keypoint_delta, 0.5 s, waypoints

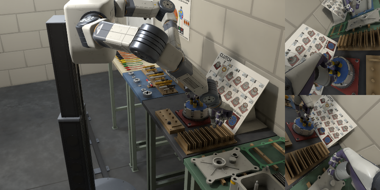R 291 724 1112, 0 100 0, 72 0 69, 10, tips 15 34 124, 23 59 125, 6 59 126, -10 40 66, -21 39 59. L 235 767 1437, -2 100 0, -88 -2 48, 7, tips 14 -32 124, 16 -62 126, 6 -44 66, -10 -41 57, -22 -40 53. Base. Camera 1746, -1 46 89, 100 2 0

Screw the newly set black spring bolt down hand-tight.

R500500500t501500500r500500500l501500499 L500501501492500489510500508t500503500i499497500m500500505r500501506l501501506 B500500500
